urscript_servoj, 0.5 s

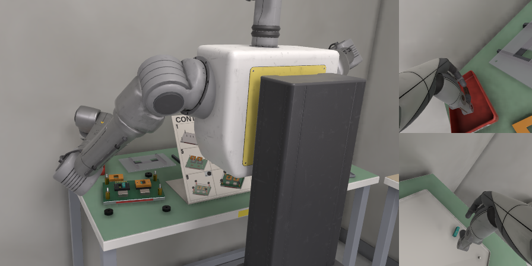R joints 71 78 -101 68 -112 59 -80, 600 -663 80, 0 0 -100, 18 -98 0, 19, tips 16 26 122, 17 75 123, 7 47 80, -11 44 71. L joints 34 28 -27 86 30 -68 19, 740 234 34, -1 0 -100, -97 26 1, 12, tips 17 -31 122, 18 -70 124, 7 -49 68, -11 -46 60. Torso joints 814. Base. Camera -638 564 589, 83 -48 -30, -49 -87 4
servoj([1.2355, 1.3692, -1.7573, 1.1849, -1.9508, 1.0279, -1.4030]) # right
rq_move(207) # right
set_thumb([0.016, 0.026, 0.122]) # right
set_index([0.017, 0.075, 0.123]) # right
set_middle([0.007, 0.047, 0.080]) # right
set_ring([-0.011, 0.044, 0.071]) # right
servoj([0.5943, 0.4887, -0.4730, 1.4995, 0.5152, -1.1818, 0.3253]) # left
rq_move(225) # left
set_thumb([0.017, -0.031, 0.122]) # left
set_index([0.018, -0.070, 0.124]) # left
set_middle([0.007, -0.049, 0.068]) # left
set_ring([-0.011, -0.046, 0.060]) # left
set_torso([0.814])
set_base([0.000, 0.000, 0.0000])

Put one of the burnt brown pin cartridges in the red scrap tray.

servoj([1.2350, 1.3678, -1.7570, 1.1825, -1.9497, 1.0277, -1.4045]) # right
set_thumb([0.015, 0.025, 0.122]) # right
servoj([0.5819, 0.4793, -0.4830, 1.4693, 0.5056, -1.1389, 0.3087]) # left
rq_move(255) # left
set_thumb([0.017, -0.039, 0.120]) # left
set_index([0.019, -0.062, 0.121]) # left
set_middle([0.007, -0.048, 0.068]) # left
set_base([0.000, 0.000, 0.0004])
